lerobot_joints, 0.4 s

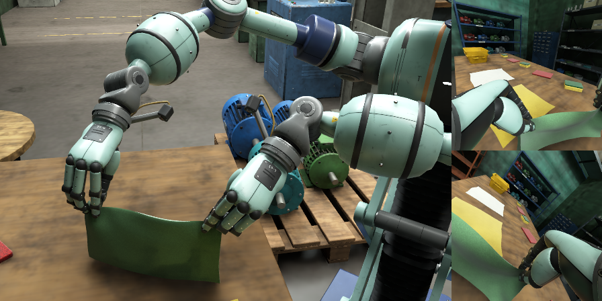R joints -56 133 35 69 145 -21 -36, 729 -407 125, 30 0 -95, 88 37 28, 0, tips 15 38 125, 22 51 126, 3 48 125, -12 47 122. L joints 89 -9 -86 67 36 -70 119, 655 -228 123, 32 -53 -79, -91 -40 -10, 0, tips 16 -38 125, 16 -52 126, 7 -44 67, -10 -42 59. Torso joints 320. Camera 1062 81 521, -73 -50 -47, -57 82 0
{"right_j1.pos": -56.4, "right_j2.pos": 132.8, "right_j3.pos": 35.1, "right_j4.pos": 69.4, "right_j5.pos": 145.4, "right_j6.pos": -20.8, "right_j7.pos": -35.8, "right_grip.pos": 0, "right_thumb_x.pos": 15.4, "right_thumb_y.pos": 37.7, "right_thumb_z.pos": 124.6, "right_index_x.pos": 22.3, "right_index_y.pos": 51.1, "right_index_z.pos": 125.9, "right_middle_x.pos": 3.3, "right_middle_y.pos": 47.6, "right_middle_z.pos": 125.3, "right_ring_x.pos": -12.4, "right_ring_y.pos": 47.5, "right_ring_z.pos": 122.0, "left_j1.pos": 89.3, "left_j2.pos": -9.1, "left_j3.pos": -86.4, "left_j4.pos": 67.5, "left_j5.pos": 35.7, "left_j6.pos": -70.4, "left_j7.pos": 119.3, "left_grip.pos": 0, "left_thumb_x.pos": 15.9, "left_thumb_y.pos": -37.8, "left_thumb_z.pos": 125.3, "left_index_x.pos": 16.4, "left_index_y.pos": -52.3, "left_index_z.pos": 125.8, "left_middle_x.pos": 6.7, "left_middle_y.pos": -44.5, "left_middle_z.pos": 66.7, "left_ring_x.pos": -9.9, "left_ring_y.pos": -42.1, "left_ring_z.pos": 58.8, "t1.pos": 320.5}

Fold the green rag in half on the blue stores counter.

{"right_j1.pos": -56.1, "right_j2.pos": 126.0, "right_j3.pos": 36.5, "right_j4.pos": 76.8, "right_j5.pos": 144.0, "right_j6.pos": -13.6, "right_j7.pos": -38.7, "right_grip.pos": 0, "right_thumb_x.pos": 15.8, "right_thumb_y.pos": 50.3, "right_thumb_z.pos": 120.5, "right_index_x.pos": 20.5, "right_index_y.pos": 41.7, "right_index_z.pos": 122.4, "right_middle_x.pos": 4.0, "right_middle_y.pos": 44.5, "right_middle_z.pos": 123.8, "right_ring_x.pos": -12.4, "right_ring_y.pos": 48.3, "right_ring_z.pos": 122.0, "left_j1.pos": 88.5, "left_j2.pos": -9.7, "left_j3.pos": -87.8, "left_j4.pos": 70.5, "left_j5.pos": 32.6, "left_j6.pos": -72.8, "left_j7.pos": 122.3, "left_grip.pos": 0, "left_thumb_x.pos": 15.2, "left_thumb_y.pos": -46.1, "left_thumb_z.pos": 123.0, "left_index_x.pos": 17.9, "left_index_y.pos": -44.1, "left_index_z.pos": 123.6, "left_middle_x.pos": 6.7, "left_middle_y.pos": -44.5, "left_middle_z.pos": 66.1, "left_ring_x.pos": -9.9, "left_ring_y.pos": -42.1, "left_ring_z.pos": 58.9, "t1.pos": 320.5}
